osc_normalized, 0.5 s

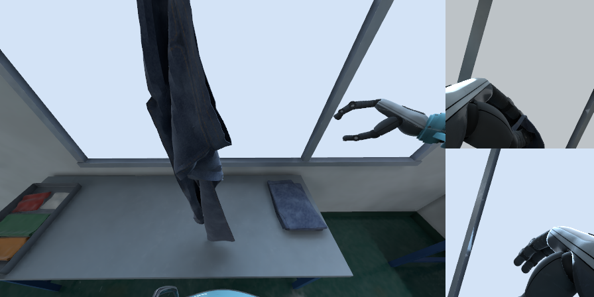R 456 -343 793, 36 65 -67, 81 14 57, 51, tips 15 14 124, 21 80 126, 4 80 126. L 464 92 1131, 20 -89 -42, -98 -14 -17, 0, tips 15 -42 122, 19 -56 125, 4 -56 124. Base. Head 0 40. Camera 95 0 1014, 77 0 -64, 0 -100 0

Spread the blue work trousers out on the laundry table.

[0.000, 0.000, 0.000, 0.000, 0.000, 0.000, -0.07, 0.000, 0.000, 0.000, 0.000, 0.000, 0.000, 0.000, 0.000, 0.000, 0.000, 0.000, 0.000, 0.000, 0.000, 0.000, 1.00, 0.000, 0.000, 0.000, 0.000, 0.000, 0.000, 0.000, 0.000, 0.000, 0.000, 0.000, 0.000, 0.000, 0.000]
